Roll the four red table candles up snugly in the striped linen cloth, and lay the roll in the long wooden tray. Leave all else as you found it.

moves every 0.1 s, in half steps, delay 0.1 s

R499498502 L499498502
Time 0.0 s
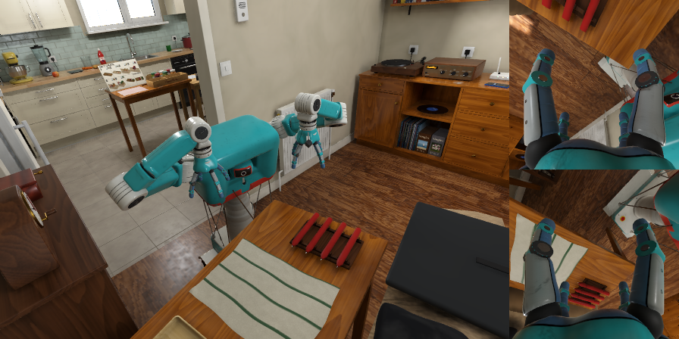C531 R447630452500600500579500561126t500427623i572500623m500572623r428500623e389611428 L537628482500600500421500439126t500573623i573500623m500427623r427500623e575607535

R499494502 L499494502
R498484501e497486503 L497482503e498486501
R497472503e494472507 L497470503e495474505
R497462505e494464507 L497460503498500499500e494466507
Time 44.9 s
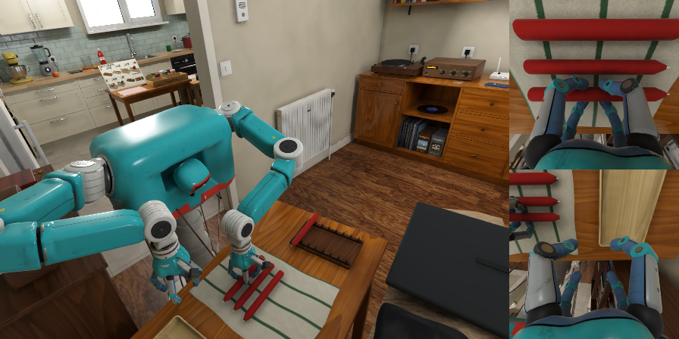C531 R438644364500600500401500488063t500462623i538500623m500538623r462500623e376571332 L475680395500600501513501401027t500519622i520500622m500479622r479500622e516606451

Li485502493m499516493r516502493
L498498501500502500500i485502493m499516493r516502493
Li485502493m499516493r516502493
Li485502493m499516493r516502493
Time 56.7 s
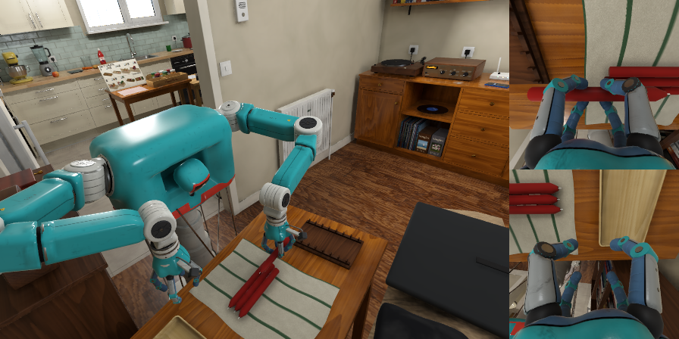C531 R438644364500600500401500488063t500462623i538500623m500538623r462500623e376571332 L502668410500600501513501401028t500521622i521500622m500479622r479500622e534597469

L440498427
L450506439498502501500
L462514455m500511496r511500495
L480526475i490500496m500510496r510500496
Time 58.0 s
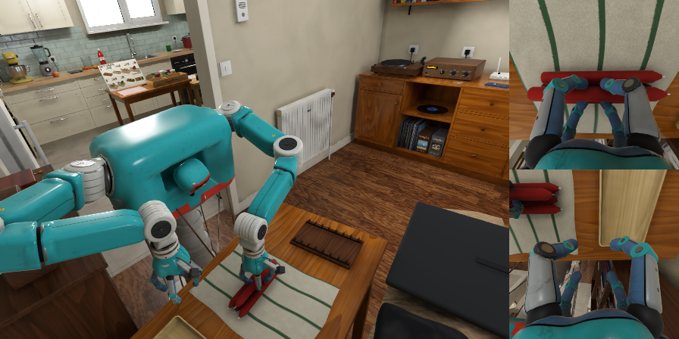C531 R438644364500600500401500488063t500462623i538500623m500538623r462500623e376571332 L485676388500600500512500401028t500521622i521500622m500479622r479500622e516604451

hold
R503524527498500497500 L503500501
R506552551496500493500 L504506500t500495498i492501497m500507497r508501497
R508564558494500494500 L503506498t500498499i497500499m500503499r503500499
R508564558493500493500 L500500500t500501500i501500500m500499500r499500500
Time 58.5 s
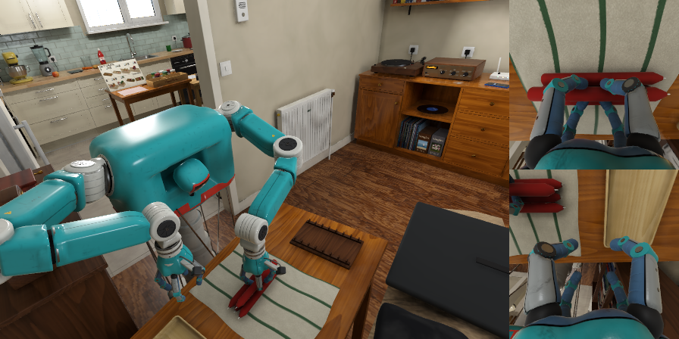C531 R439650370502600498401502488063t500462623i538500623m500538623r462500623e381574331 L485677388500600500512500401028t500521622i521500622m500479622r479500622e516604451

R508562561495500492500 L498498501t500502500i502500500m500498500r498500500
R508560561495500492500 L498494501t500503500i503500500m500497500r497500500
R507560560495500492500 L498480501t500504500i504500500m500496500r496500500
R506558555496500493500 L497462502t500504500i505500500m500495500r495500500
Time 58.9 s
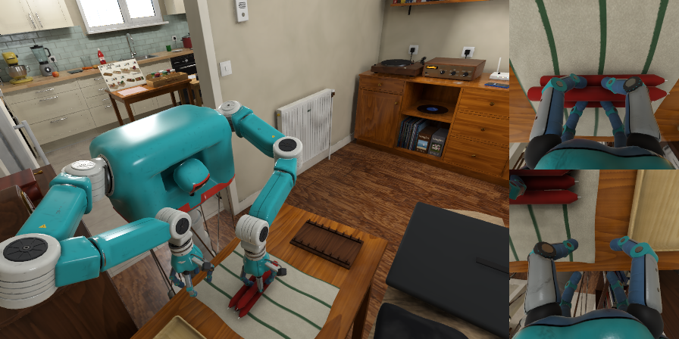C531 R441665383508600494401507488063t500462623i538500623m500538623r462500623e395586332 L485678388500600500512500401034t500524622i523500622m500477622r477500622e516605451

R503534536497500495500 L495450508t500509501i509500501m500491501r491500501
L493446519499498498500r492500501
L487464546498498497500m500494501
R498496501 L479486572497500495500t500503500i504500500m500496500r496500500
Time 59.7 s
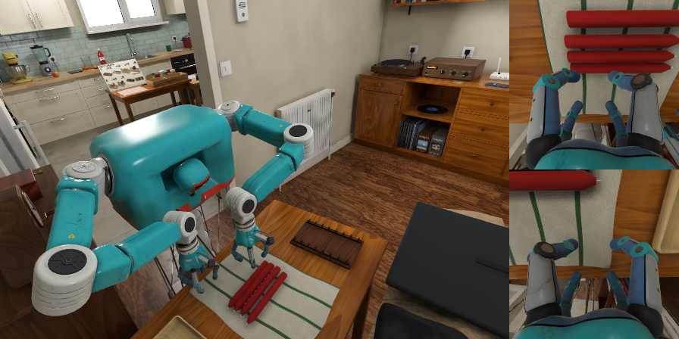C531 R442673390511599492401510488063t500462623i538500623m500538623r462500623e403596335 L480669408505600496512495401058t500536623i536500623m500464623r464500623e527597459

L472512598496500493500
L474512590496500493500
L483506556
hold
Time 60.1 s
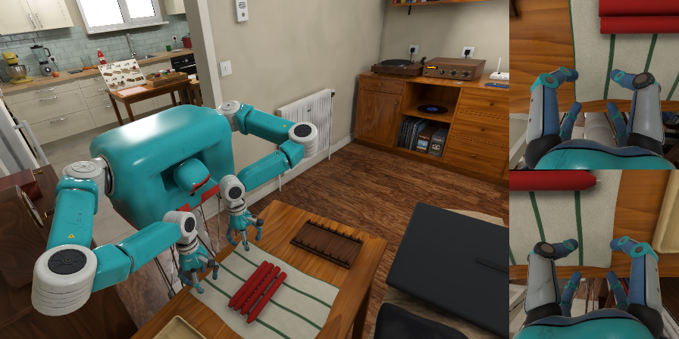C531 R442673390511599492401510488063t500462623i538500623m500538623r462500623e403596335 L475672426510599492512491401063t500538623i538500623m500462623r462500623e531600465

L499496503500500500500
hold
hold
hold
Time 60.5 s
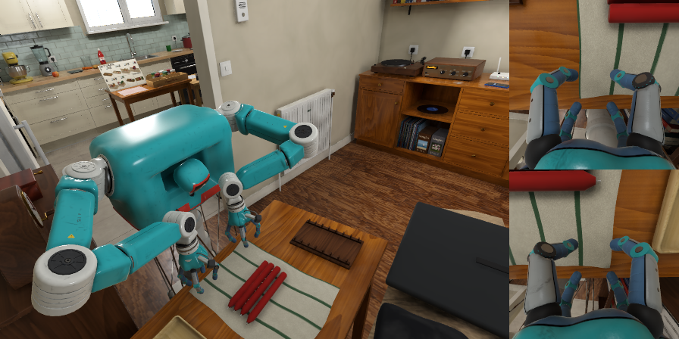C531 R442673390511599492401510488063t500462623i538500623m500538623r462500623e403596335 L474672431511599491512490401063t500539623i538500623m500462623r462500623e531600465

hold
L497498499
hold
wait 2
R488484477503500505500e474472488 L508494467506500506500t500508500i509500500m500491500r491500500
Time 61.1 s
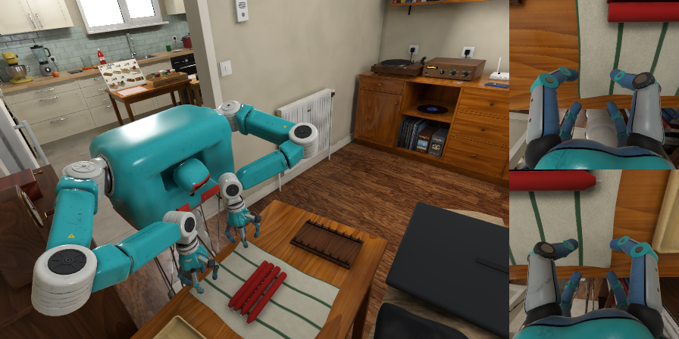C531 R442673390511599491401510488063t500462623i538500623m500538623r462500623e403596335 L474673431511599492512490401063t500539623i538500623m500462623r462500623e531600465

R476472451505500508500e446456482 L517494433509500511500t500504500i505500500m500495500r495500500
R473470442508500509500e431452480 L517494421509500514500t500511500i511500500m500489500r489500500
R472472444508500509500 L513496426509500514500t500503500i504500500m500496500r496500500
R473470442506500510500 L512500429510500512500t500510500i510500500m500490500r490500500
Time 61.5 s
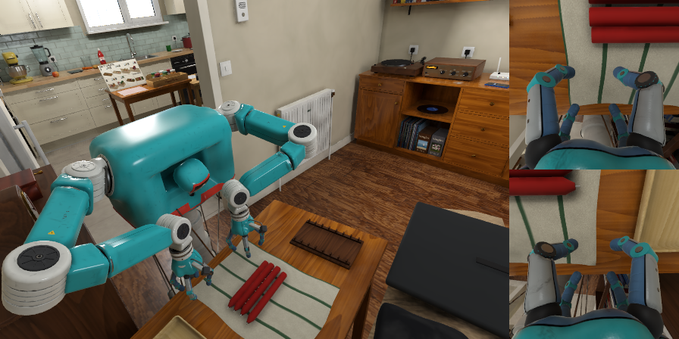C531 R439670383507600494401506488063t500462623i538500623m500538623r462500623e393588332 L476672421506600496512496401074t500544623i543500623m500456623r456500623e529599463

R472472444508500509500 L512504429509500511500t500504500i504500500m500496500r496500500
R481482467 L511506431506500510500t500511500i511500500m500489500r489500500
R494492490 L507508436506500510500t500504500i504500500m500496500r496500500
L507508439506500510500t500510500i510500500m500490500r490500500
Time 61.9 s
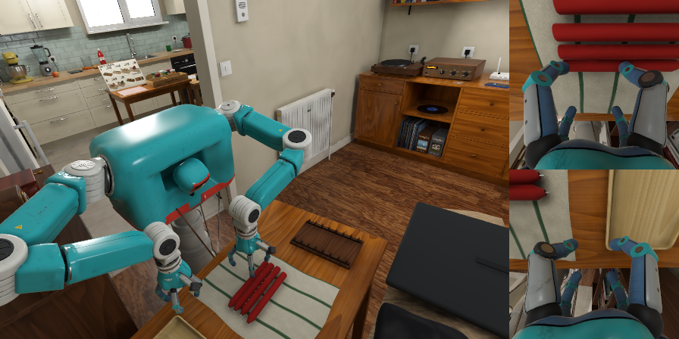C531 R433664371501600500401501488063t500462623i538500623m500538623r462500623e380582330 L479674403495600504512505401093t500554623i553500624m500447623r447500623e524602457

L506506442505500508500t500516500i516500500m500484500r484500500
L501502464t500513501m500485500r485500500
Lt500508499i509500499
L500496500500500500500
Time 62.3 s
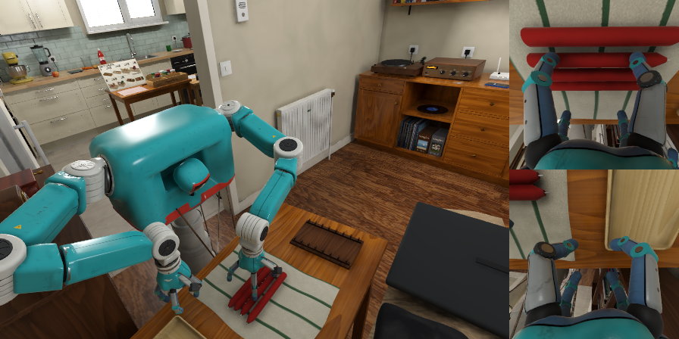C531 R433665371500600500401500488063t500462623i538500623m500538623r462500623e380582330 L480676392489599509512510401126t500570624i570500624m500430623r430500624e516605451

hold
hold
L502504499
L508510497
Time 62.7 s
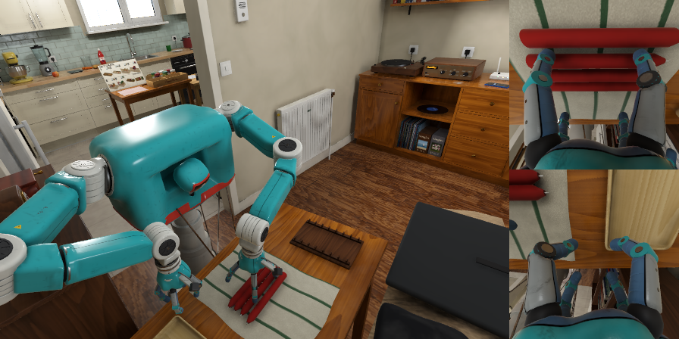C531 R433664371500600500401500488063t500462623i538500623m500538623r462500623e380582330 L480676392489599509512511401126t500572623i572500623m500428623r428500623e516605451

L512504493
L518496487
L520492483
L521492484
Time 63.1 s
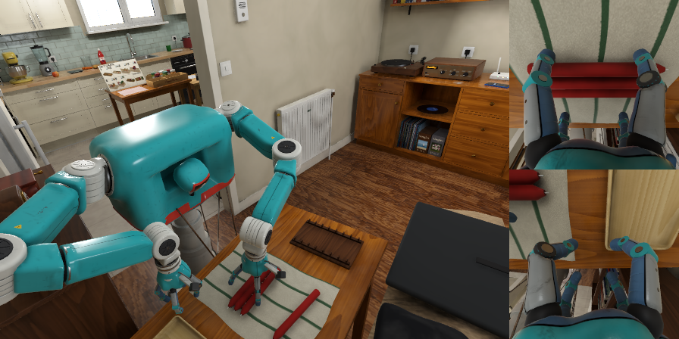C531 R433664371500600500401500488063t500462623i538500623m500538623r462500623e380582330 L483677390489599509512510401126t500573623i572500623m500428623r428500623e515606450

L519494486
L516494488
L510490494
L500488500498500497500
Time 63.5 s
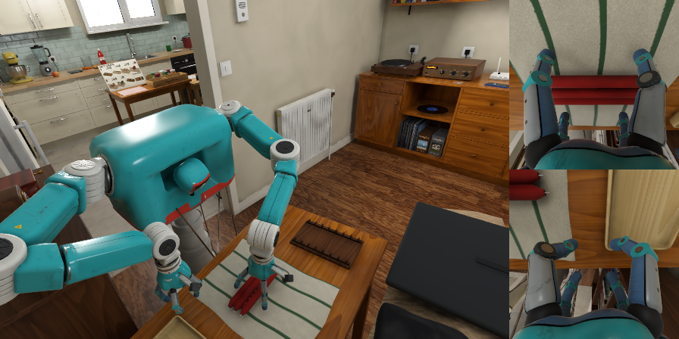C531 R433664371500600500401500488063t500462623i538500623m500538623r462500623e380582330 L487677387489599509512510401126t500573623i572500623m500428623r428500623e513606449

L480494517491500489500
L461502532488500484500
L469502526491500489500
hold
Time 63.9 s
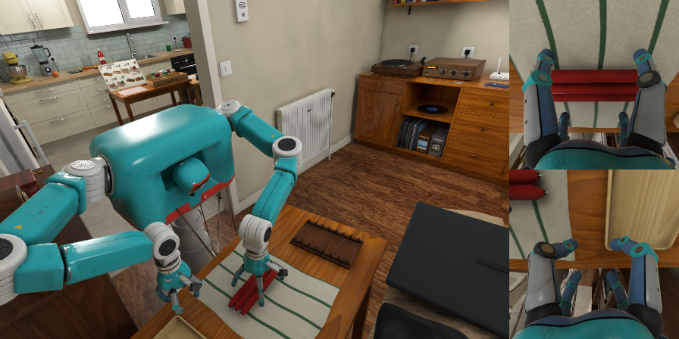C531 R433664371500600500401500488063t500462623i538500623m500538623r462500623e380582330 L483676390496600504512504401126t500573623i572500623m500428623r428500623e516604451

hold
hold
L498496501
hold
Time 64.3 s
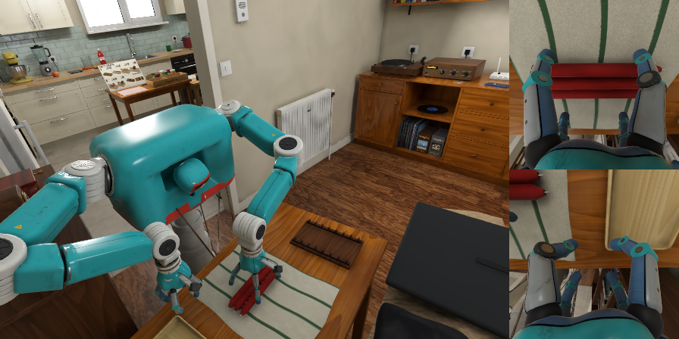C531 R433664371500600500401500488063t500462623i538500623m500538623r462500623e380582330 L482677391497600502512503401126t500573623i572500623m500428623r428500623e516604451

hold
hold
hold
hold
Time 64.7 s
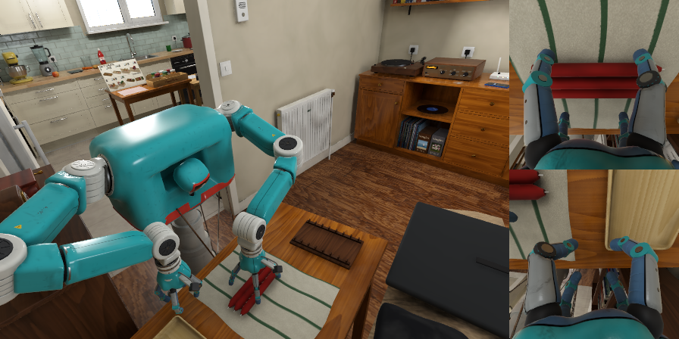C531 R433664371500600500401500488063t500462623i538500623m500538623r462500623e380582330 L482677391497600502512503401126t500573623i572500623m500428623r428500623e516604451

hold
hold
hold
hold
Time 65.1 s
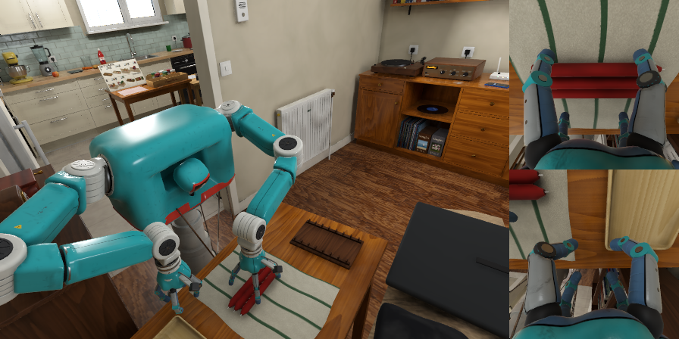C531 R433664371500600500401500488063t500462623i538500623m500538623r462500623e380582330 L482677391497600502512503401126t500573623i572500623m500428623r428500623e516604451

hold
hold
hold
hold
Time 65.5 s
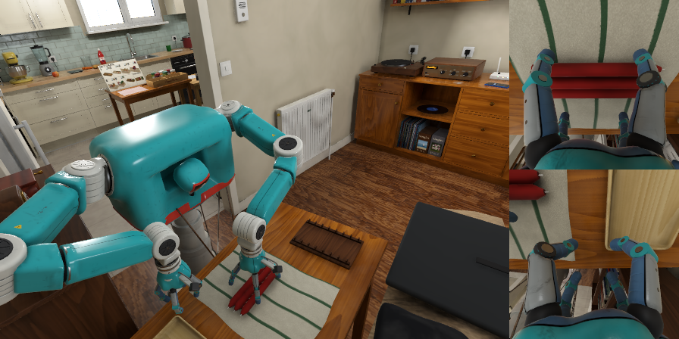C531 R433664371500600500401500488063t500462623i538500623m500538623r462500623e380582330 L482677391497600502512503401126t500573623i572500623m500428623r428500623e516604451

hold
hold
hold
hold
